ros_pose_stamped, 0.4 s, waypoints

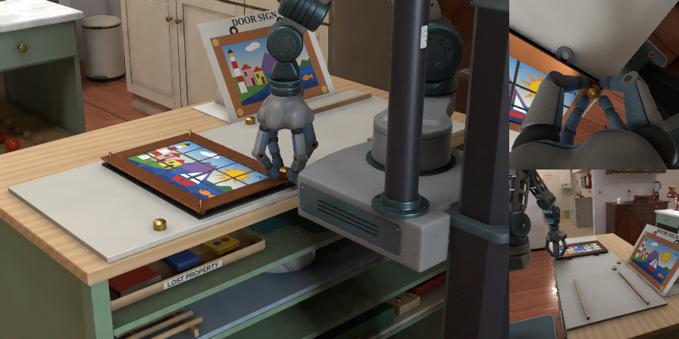R 329 58 850, 0 0 -100, -98 22 0, 33, tips 0 -27 158, 26 0 158, 0 26 157, -26 0 157. Base. Camera -838 1086 1493, 72 -58 -38, -64 -77 -2
pose: {position: {x: 0.3294, y: 0.0578, z: 0.8497}, orientation: {x: 0.626, y: -0.780, z: -0.002, w: 0.001}}
gripper: {position: 0.0332}
thumb: {thumb_x: 0.0000, thumb_y: -0.0266, thumb_z: 0.1576}
index: {index_x: 0.0262, index_y: 0.0000, index_z: 0.1579}
middle: {middle_x: 0.0000, middle_y: 0.0256, middle_z: 0.1570}
ring: {ring_x: -0.0257, ring_y: 0.0000, ring_z: 0.1571}
base: {forward: 0.0000, left: 0.0000, turn_left: 0.000}

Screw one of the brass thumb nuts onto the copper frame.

pose: {position: {x: 0.3290, y: 0.0586, z: 0.8493}, orientation: {x: 0.866, y: -0.500, z: -0.001, w: 0.002}}
thumb: {thumb_x: 0.0000, thumb_y: -0.0265, thumb_z: 0.1576}
index: {index_x: 0.0261, index_y: 0.0000, index_z: 0.1579}
middle: {middle_x: 0.0000, middle_y: 0.0249, middle_z: 0.1569}
ring: {ring_x: -0.0253, ring_y: 0.0000, ring_z: 0.1570}
base: {forward: -0.0001, left: 0.0000, turn_left: 0.000}
